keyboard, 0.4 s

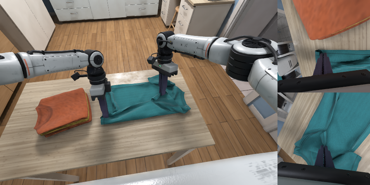R 123 538 394, 5 94 -34, -52 32 79, 3. L -152 539 267, 6 91 -41, -13 42 90, 3. Base. Head -8 54. Camera 1361, 0 81 59, 100 0 0

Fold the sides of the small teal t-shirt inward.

R> r4 s1 x2 L> x3
